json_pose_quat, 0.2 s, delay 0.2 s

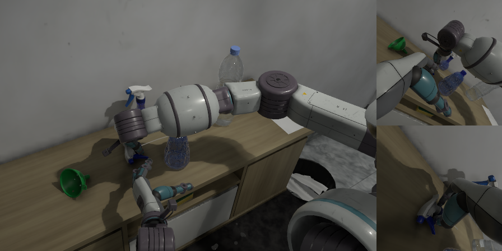R 791 291 22, -1 -38 -93, 100 -3 0, 17, tips 21 28 153, 24 75 155, 9 54 87. L 565 300 101, 40 -86 -31, -91 -42 0, 119, tips 21 14 152, 30 -130 153, 6 -130 154. Camera 30 639 889, 59 -44 -68, -54 -84 7
{"right": {"position": [0.791, 0.291, 0.022], "rotation": [0.134, 0.706, 0.682, -0.137], "gripper": 0.017, "thumb": [0.021, 0.028, 0.153], "index": [0.024, 0.075, 0.155], "middle": [0.009, 0.054, 0.087]}, "left": {"position": [0.565, 0.300, 0.101], "rotation": [0.315, 0.683, -0.436, 0.494], "gripper": 0.119, "thumb": [0.021, 0.014, 0.152], "index": [0.030, -0.130, 0.153], "middle": [0.006, -0.130, 0.154]}}

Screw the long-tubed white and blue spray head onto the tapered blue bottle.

{"right": {"position": [0.791, 0.291, 0.031], "gripper": 0.002, "thumb": [0.022, 0.034, 0.152], "index": [0.025, 0.070, 0.154], "middle": [0.009, 0.054, 0.081]}, "left": {"thumb": [0.021, 0.013, 0.152], "middle": [0.006, -0.130, 0.155]}}
